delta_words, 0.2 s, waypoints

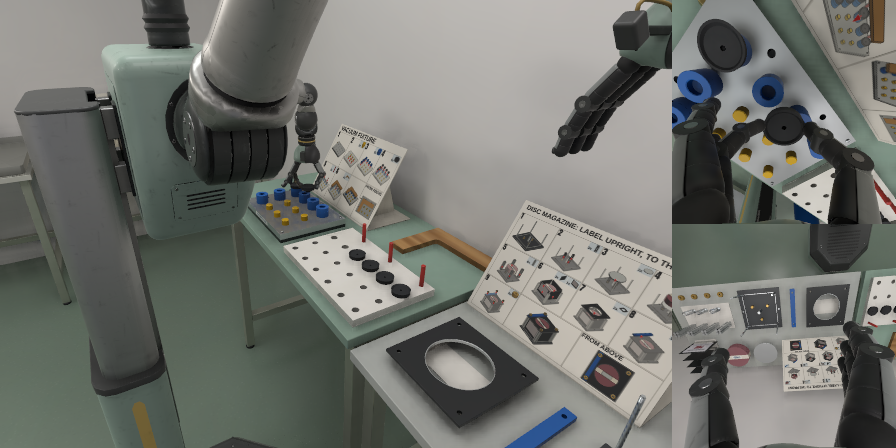R 313 122 401, 0 100 0, -50 0 87, 126, tips 0 -75 145, 23 74 147, 0 74 147, -23 74 147. L -97 529 1381, 0 100 -1, 97 -1 -26, 43, tips 0 31 145, 23 -77 146, 0 -29 146, -23 -84 143. Base. Camera 622, 0 45 89, 100 -1 0

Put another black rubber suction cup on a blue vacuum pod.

R down 1 tipaway 0 L left 13 down 4 away 28 tipaway 0 close 15t500484496i500500500m500523493r500495496 B500500500
